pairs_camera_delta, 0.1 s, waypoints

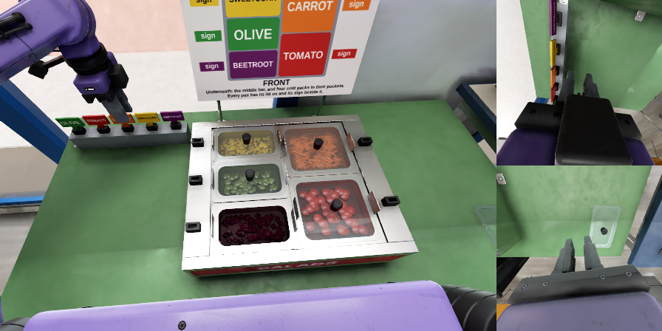R 553 59 438, 0 53 85, 97 -21 13, 21. L -291 -123 535, 0 52 85, 7 85 -52, 21. Base. Head -4 58. Camera 1360, 0 -53 -85

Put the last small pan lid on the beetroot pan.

R: position x=+40 y=+30 z=+29 rotation rx=+0.1 ry=+2.0 rz=+3.0 grip=+12 | L: position x=+1 y=+0 z=-1 rotation rx=+0.0 ry=-0.4 rz=-0.2 | base forward=+1 left=+0 turn_left=+0.0 | head pan=-0.1 tilt=-1.0
